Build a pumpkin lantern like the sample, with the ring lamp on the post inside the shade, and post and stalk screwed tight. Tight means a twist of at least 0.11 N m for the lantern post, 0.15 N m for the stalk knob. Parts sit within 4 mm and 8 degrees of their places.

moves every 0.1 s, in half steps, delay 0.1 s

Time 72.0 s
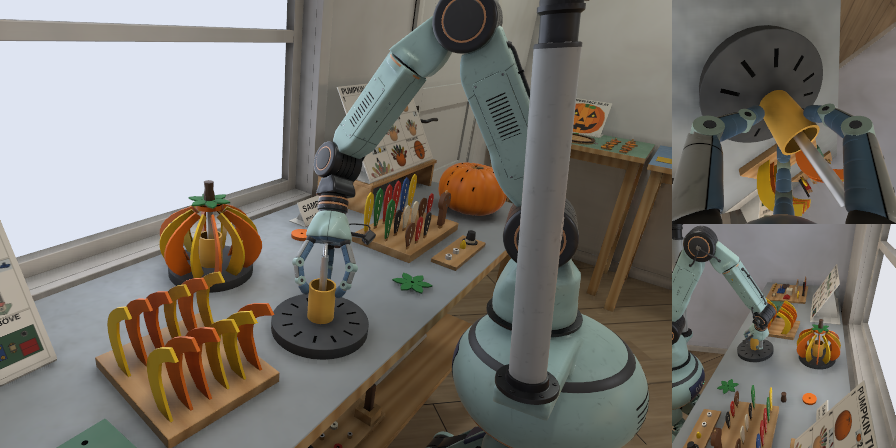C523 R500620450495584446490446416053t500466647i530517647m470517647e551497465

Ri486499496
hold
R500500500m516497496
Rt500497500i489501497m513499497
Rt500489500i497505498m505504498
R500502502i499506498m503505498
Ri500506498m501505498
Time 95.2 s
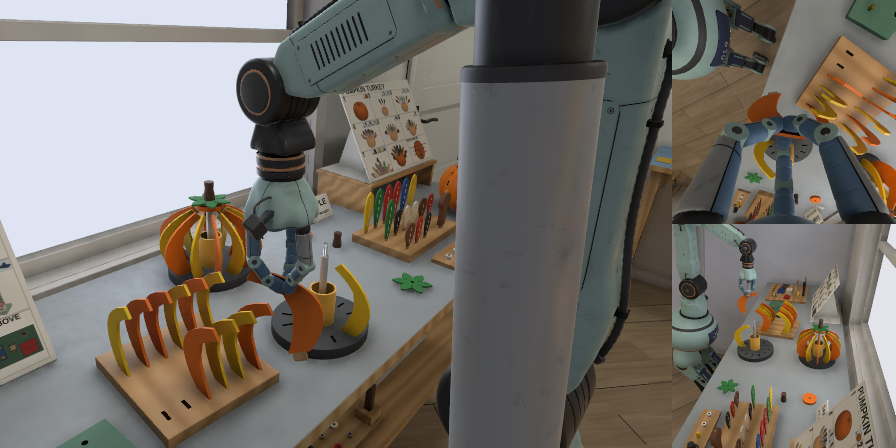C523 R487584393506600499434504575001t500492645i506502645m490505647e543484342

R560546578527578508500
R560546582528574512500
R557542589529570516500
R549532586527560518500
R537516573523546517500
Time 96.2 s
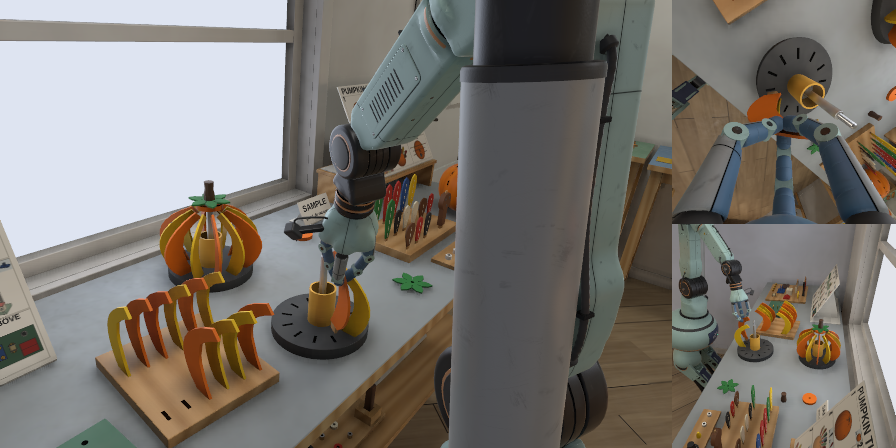C523 R507599427495595531520470593001t500492645i506502646m490505647e537485345

R500510500
hold
hold
R500500500
R500502500
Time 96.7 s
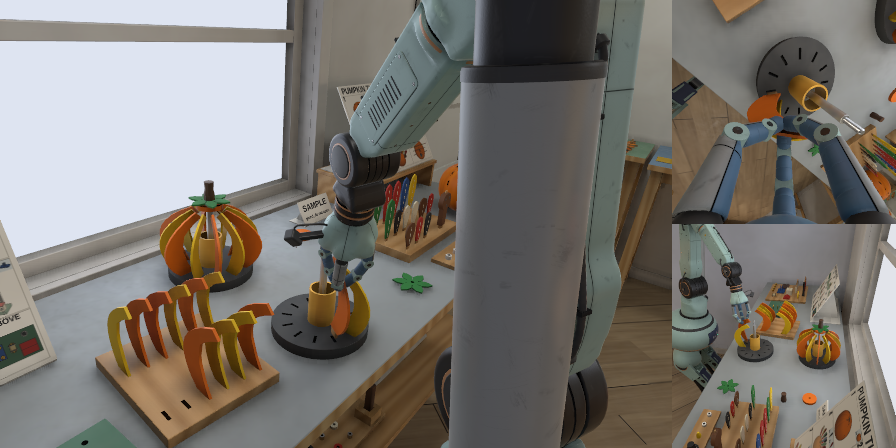C523 R507601427495595531520470593001t500492645i506502646m490506647e536485346

R500506502500496500500
R500508502
R500506500
R500504500
R500504500
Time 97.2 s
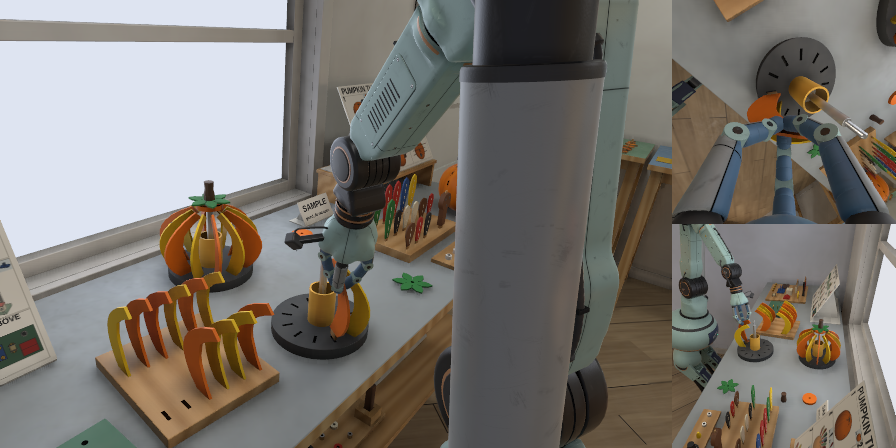C523 R506602427494595531518470594001t500492645i506502646m490506647e535485347

R500504500
R500504500
R500506500
R500510500
R500512500t500513492i485497492
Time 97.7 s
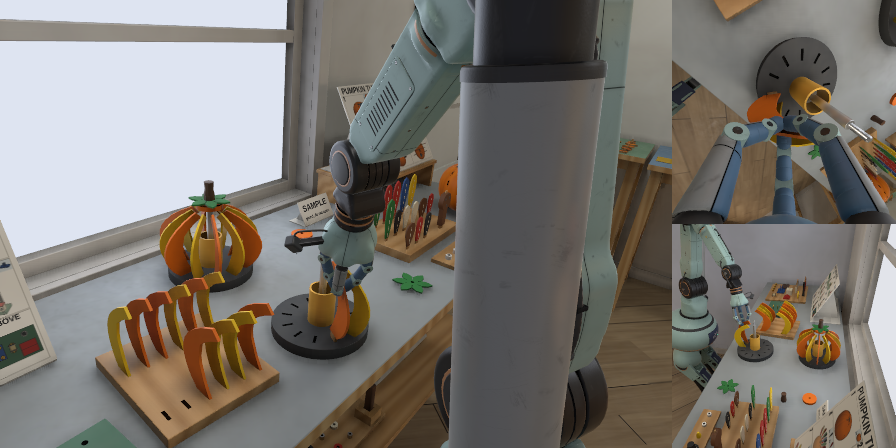C523 R506604427494595531518470594001t500492645i506502646m490506647e535485348

R500512500
R500510500
R500508500
hold
hold
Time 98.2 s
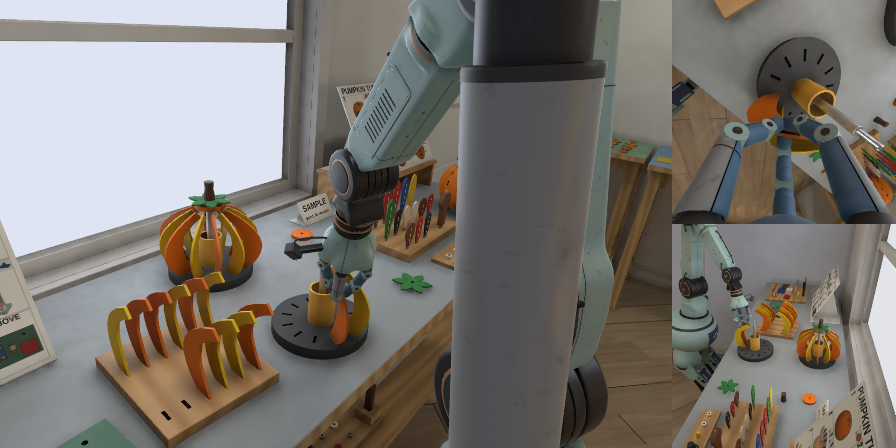C523 R506606427494595531518470594001t500492645i506502646m490506647e534486351

hold
Rt500507496i492498496m511492493
Rt500501500i499500500m501499500
Rt500498500i502501500m498501500
R500502500t500496500i503502500m497502500
Rt500494500i508505500m495503499
Rt500494500i508505500
Rt500495501m498501500
Ri503503501
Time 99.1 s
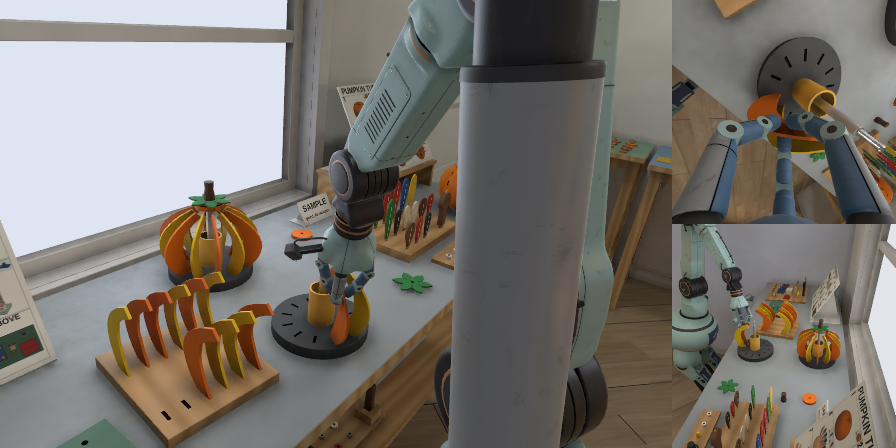C523 R506607427494595531518470594014t500486646i512506646m485509647e534486351

R500492498t500498501
R501478494
R498468488498498498500t500498500i501501500m500500499
R490464487495498497500
R468468488487492492500m499500500
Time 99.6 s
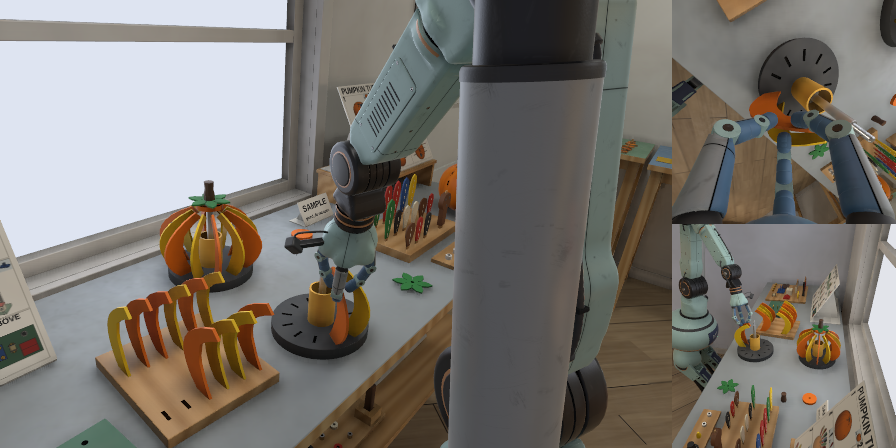C523 R506602426495595531518470594020t500483647i516509647m485509647e535485347

R437474487473482484500
R411482485460474475500
R395490485451468471500
R390498482447464469500
R396504481448466473500
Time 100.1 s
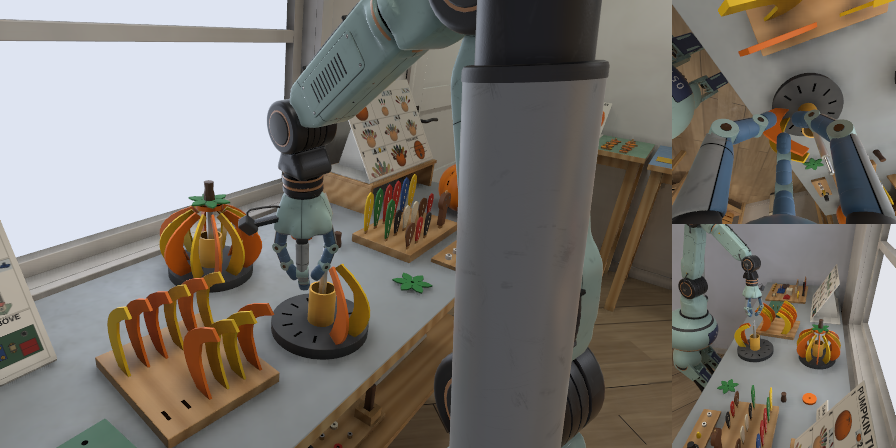C523 R489596421509599504497496600022t500481646i516509647m484509647e527488359

R408508481452472479500
R429512484463478485500
R454516487475486492500
R482518488485494496500
R499516492
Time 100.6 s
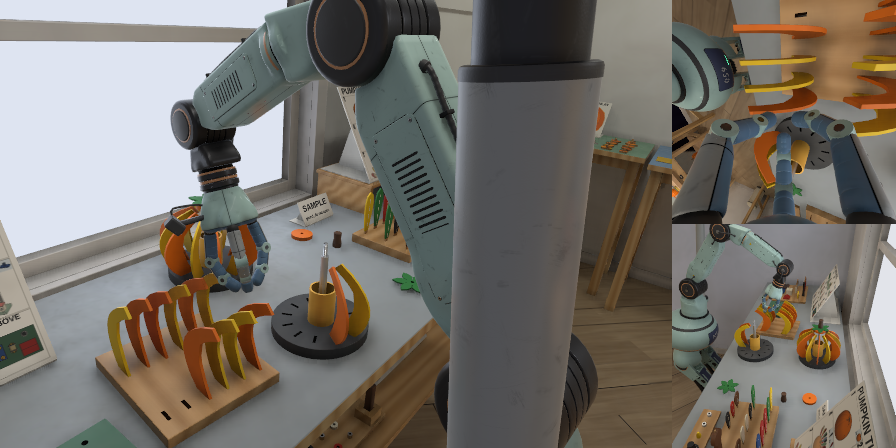C523 R468598415530591473477534591022t500481646i516509647m484509647e505502377

hold
R500502500
hold
hold
R505516495
R511530490
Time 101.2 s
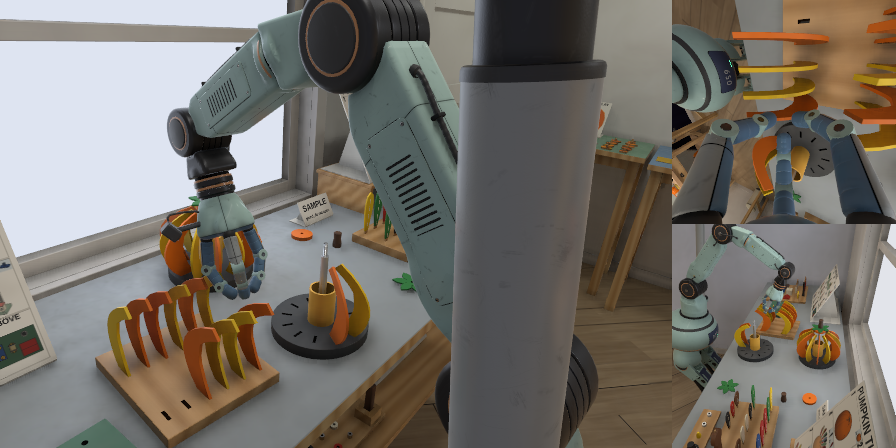C523 R468600414531591471477537590022t500481646i516509647m484509647e504503378

R511532490
R509528491t500505500i495497500m505497500
R505516495
Ri495497500m505497500
Rt500505500i495497499m506497499
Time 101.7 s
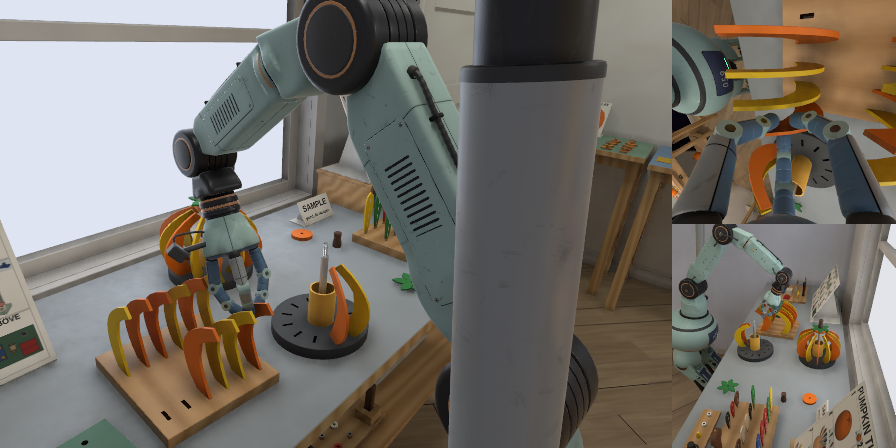C523 R470607412531591471477537590013t500486646i513507647m487507647e503504379

Rt500505500i495497499m505497499
Ri495497500m501500500
Rt500502498i496498498m505497497
Rt500507496i490496494m513493492
Rt500511493i485493489m520489487
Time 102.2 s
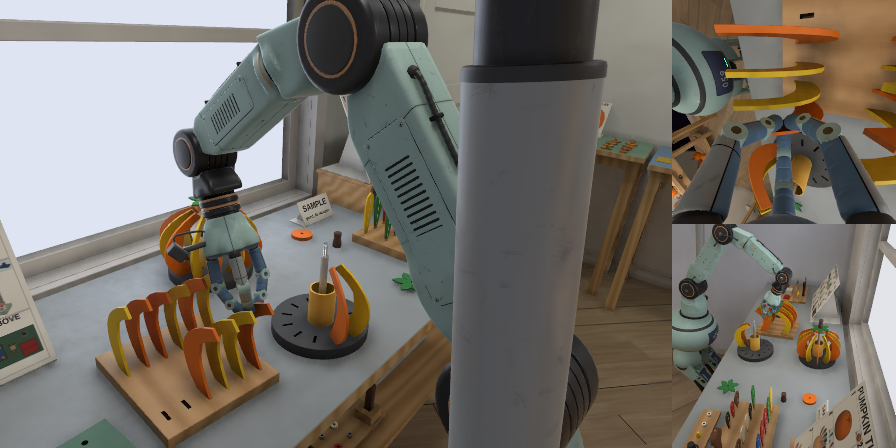C523 R470607412531591471477537590006t500489646i509504647m489506647e503504379

Rt500512493i485494490m519489487
R500498500t500511494i486495492m519488487
R500484500i486496492m518488488
R502466500502500500500i486497493
R510448499504508497500
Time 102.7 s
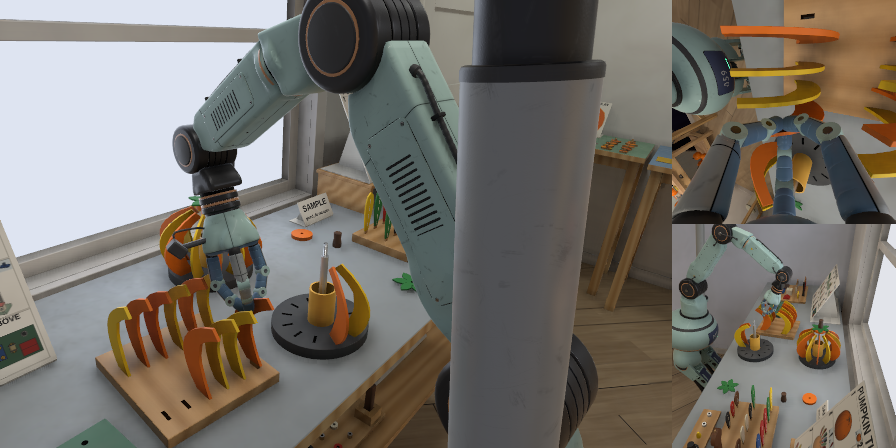C523 R470604412531591471477536590002t500491645i507502644m491506646e504503378

R522436499508520497500
R543420504513536494500
R562408509517550491500i486498493m518487488
R575412517519564489500
R585422526523574489500
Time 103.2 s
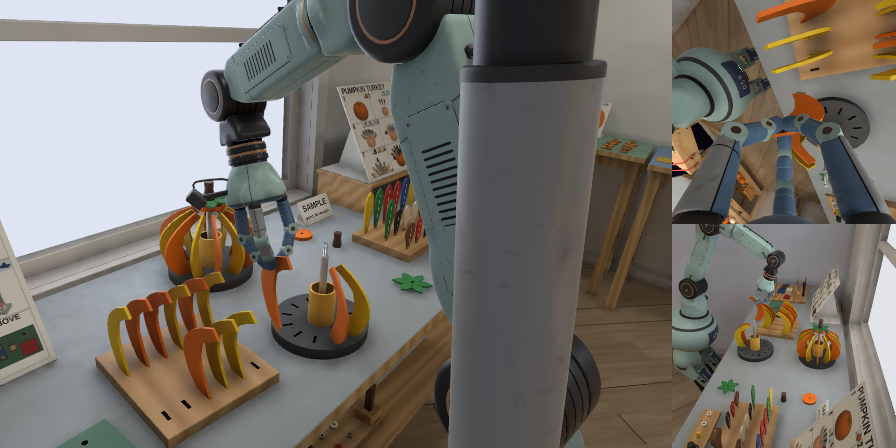C523 R481584414526593473508526596002t500492645i506502645m490506646e515495370

R587440532523578489500i486499493m518486488
R586454534521582491500
R584468538519584491500
R581482541517582493500t499510495i485500493m518486487
R577494543516584496500
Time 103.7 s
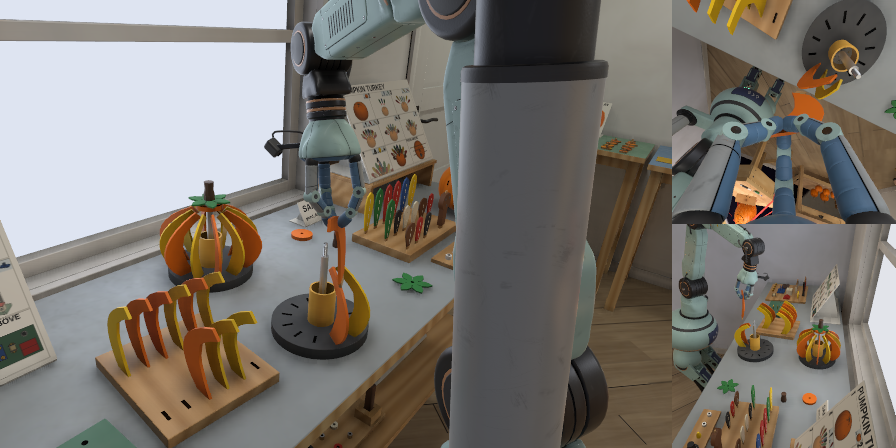C523 R504570423513596476576506565002t500492645i506502645m490506647e529488361

R573506544514586500500
R565518545510586503500
R557528544509584507500
R545542546506584513500t499509495i486501493m518486486
R533556544503582520500
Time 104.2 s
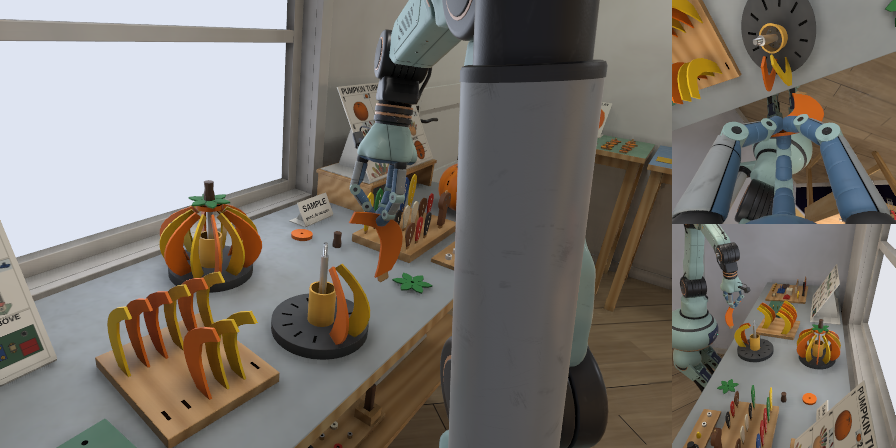C523 R521574435492598483599507489002t500492645i506502645m490505647e533488362

R512574539502576528500t500510494i486493490m519489487
R492586531503566534500
R481582519502544528500
R479570509503524520500
R484552502504510512500
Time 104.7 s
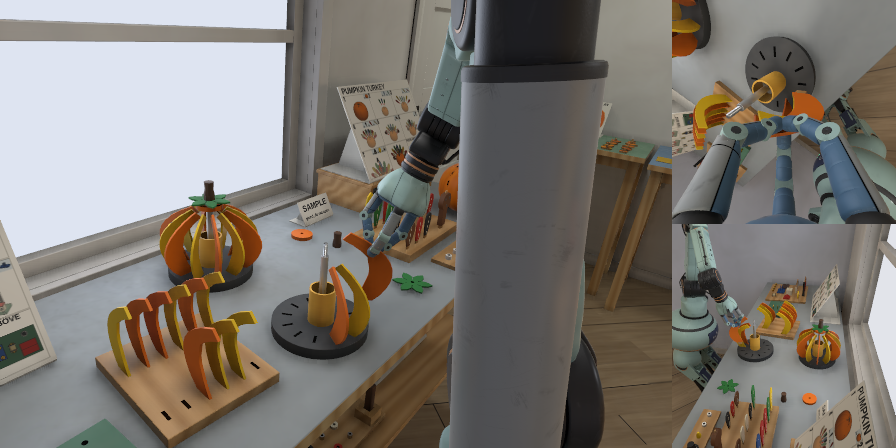C523 R521595444461592497572529437001t500491645i506501644m490506647e536490372

R492534499
R498518498
hold
R500500500
hold
R500500500
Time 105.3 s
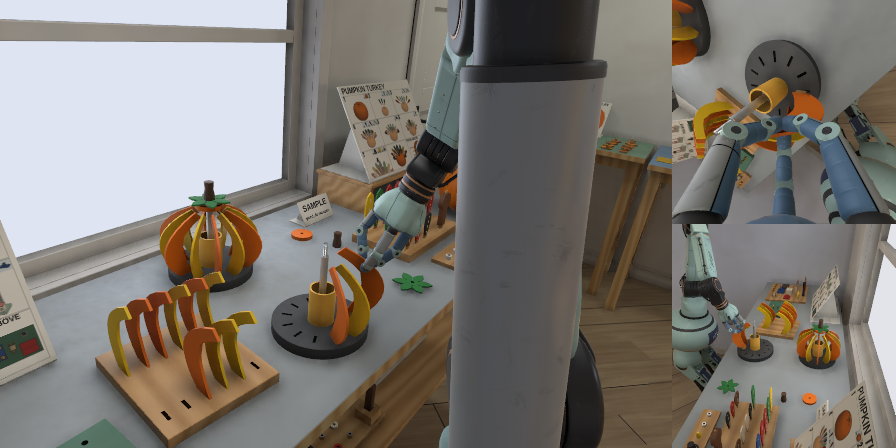C523 R520601444458591499570532436001t500491645i506501644m490506647e536492376

R502504498
R505508495
R505508495
R504506497500498500500
R502504500
R500504500m518489488
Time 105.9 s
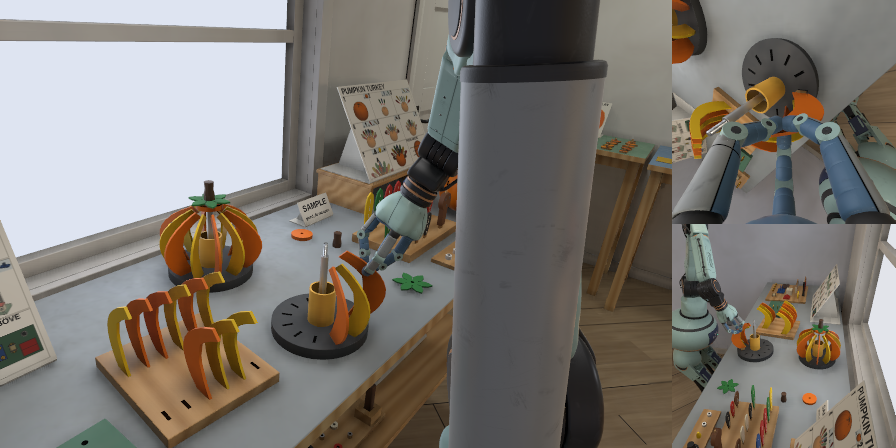C523 R520602443458591499570532437001t500491645i506501644m490506647e537492376

R500504500
R500504500
R500504500
R498508500
R498510502500500498500
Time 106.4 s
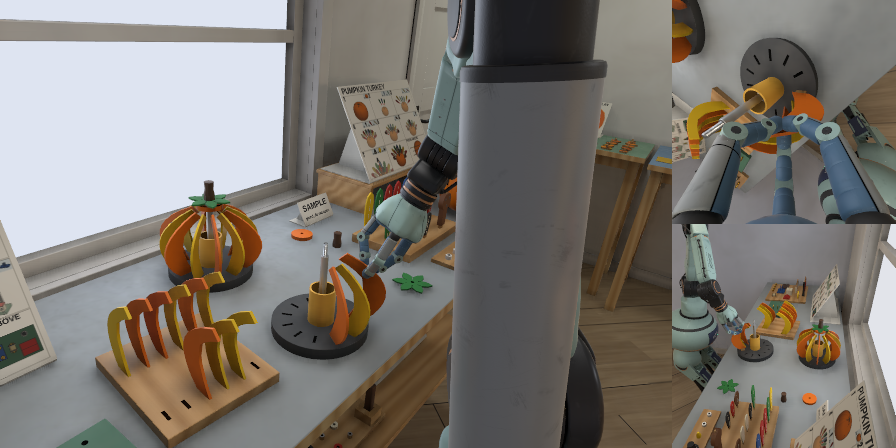C523 R521604443458591499570532437001t500491645i506501644m490506647e537492377

R498510502
R498510500
R500510500498500500500
R500508500
hold
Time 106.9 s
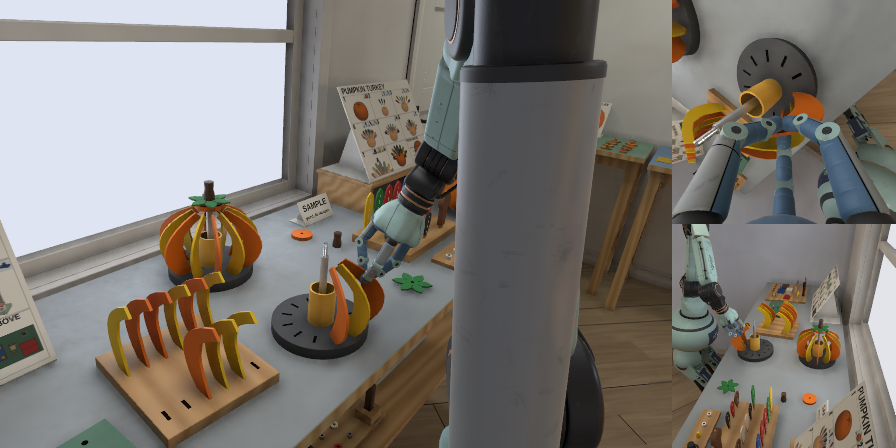C523 R520606444459591498571531436001t500491645i506501644m490506647e536493379

hold
Rt500507497i491496495m512492493
Rt500502499i498499499m503498499
Rt500498500i501501500m499501500
Rt500497500i503502500m497502500
Rt500495500i505504500m495503499
Rt500495500i506505501
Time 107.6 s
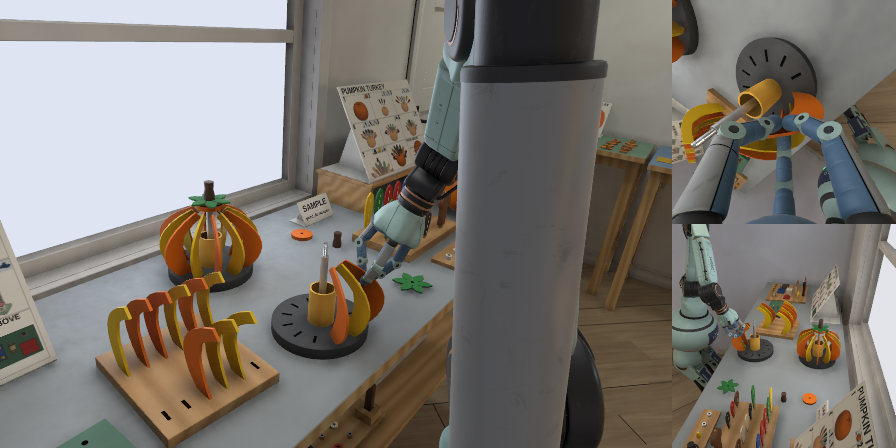C523 R520607444458591498571531436007t500489645i508502645m488507647e537493380

Rt500495501i506505502
Ri504504502m499501500
R502496502
R510480501
R512466500502498498500t500498500i502502500m499500500
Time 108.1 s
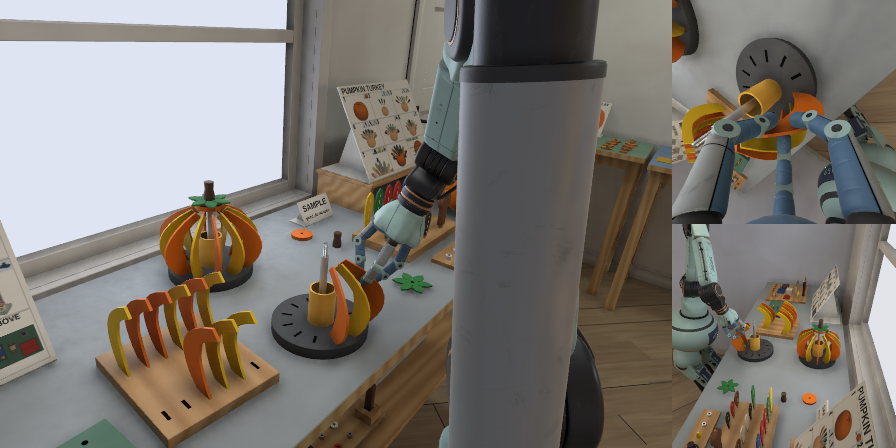C523 R521606444458591498571531436018t500483646i515508646m485509646e537493380

R506458501506486497500
R490452499507468495500i501501500
R466444501513444490500
R445442500518426485500
R431448500518418483500
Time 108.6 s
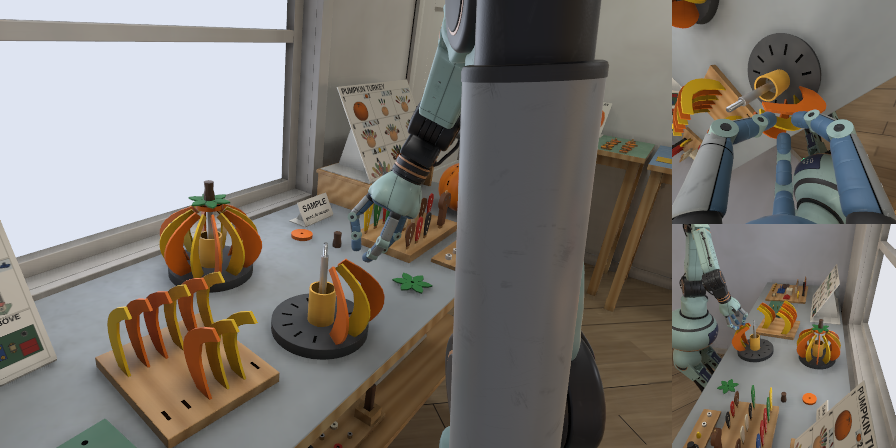C523 R517593444466594494589530465021t500481646i516509647m484509646e535491373

R421458499514416484500
R415472498510416484500
R407482497506416485500
R402492496500416486500
R396502495496416486500
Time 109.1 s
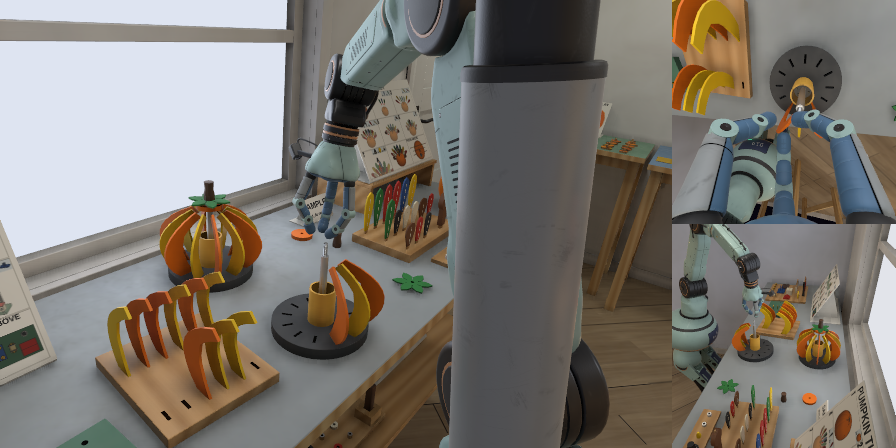C523 R495584443490598485589515543021t500481646i516509647m484509646e527492373

R392512493492416489500
R390520492488416490500
R389530490485416492500
R387536486479416495500
R391542486475422498500
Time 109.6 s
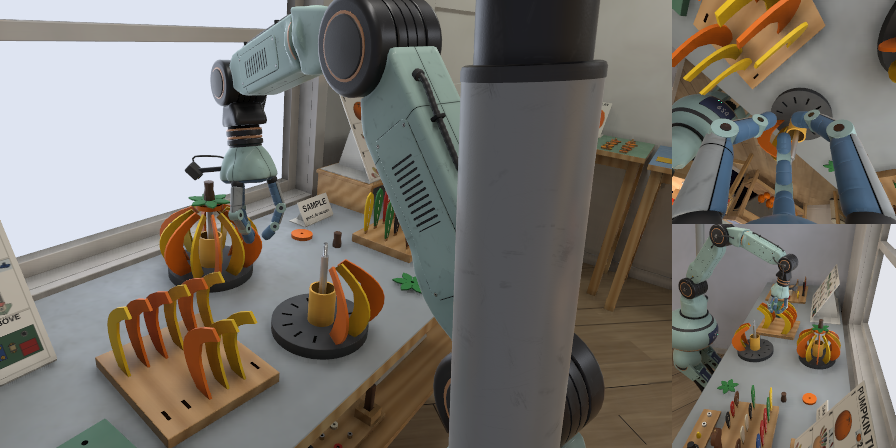C523 R466589440517596478532516593021t500481646i516509647m484509646e508505386

R399546484474426500500
R421544485476440503500
R447538485482458505500
R474530490488476504500
R495520493
